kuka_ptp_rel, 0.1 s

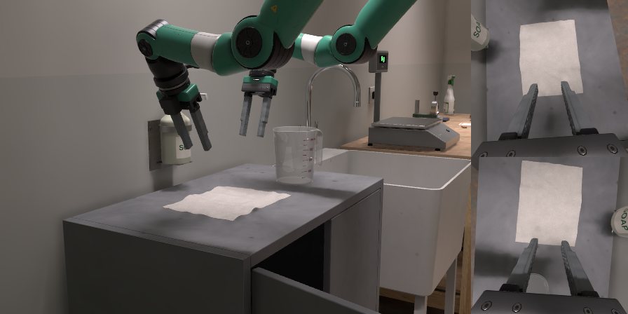R joints 3 34 69 -161 104 -89, 434 -143 154, 0 32 -95, 100 1 0, 40. L joints 0 33 68 -151 100 -84, 429 83 153, 0 -47 -88, -100 -1 1, 40. Torso joints 496. Base. Camera -294 990 325, 56 -81 -17, -83 -56 -1

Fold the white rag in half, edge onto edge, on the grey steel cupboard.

R: PTP_REL {A1 0.00, A2 -0.03, A3 -0.19, A4 -0.02, A5 -0.20, A6 -0.07}
L: PTP_REL {A1 0.00, A2 -0.02, A3 -0.15, A4 -0.01, A5 -0.14, A6 -0.08}
SET_torso({t1 -9.3})
